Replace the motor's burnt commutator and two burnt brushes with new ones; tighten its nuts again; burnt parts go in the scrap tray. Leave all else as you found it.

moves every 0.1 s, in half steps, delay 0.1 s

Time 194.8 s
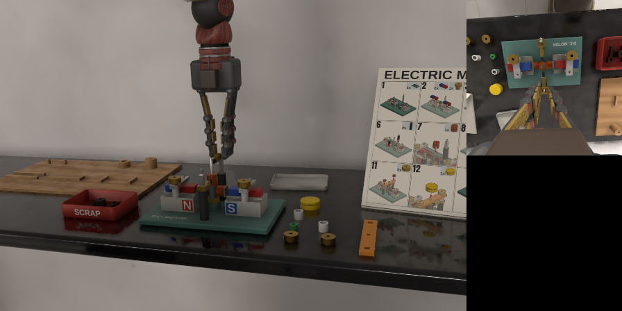C515 R490559503500600500405500530017e429425447

R498494497
hold
hold
hold
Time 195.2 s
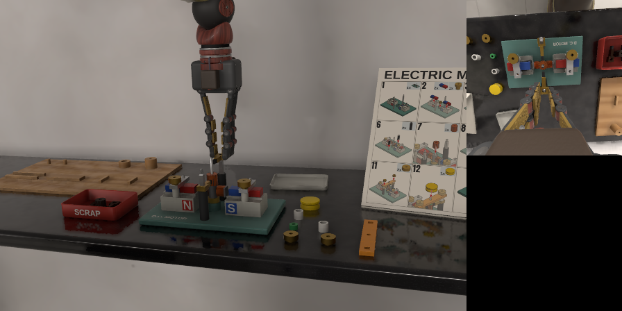C515 R490559503500600500405500530017e429424446

hold
hold
R497488499
R496478498
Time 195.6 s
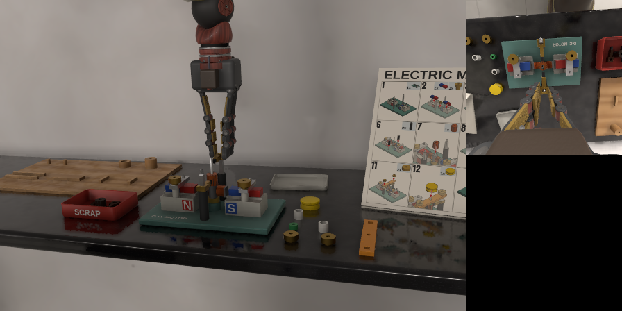C515 R490559503500600500405500530017e429424446

R496474498
R496480498
R499488498
hold
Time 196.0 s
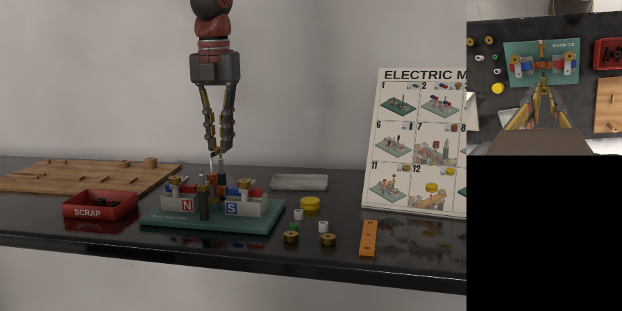C515 R489555503500600500405500530017e428422446

hold
hold
hold
hold
R496498498502500499500
